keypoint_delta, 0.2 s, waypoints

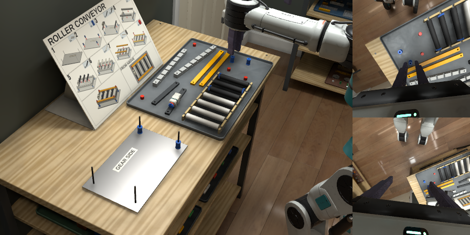R 446 629 1386, 0 100 0, -86 0 -51, 128. L 245 849 1401, 1 100 -1, -70 0 -71, 26. Base. Camera 1732, 3 64 76, 100 -4 0

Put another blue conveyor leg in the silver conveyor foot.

R500500500 L503505507498500503498500503 B500500500
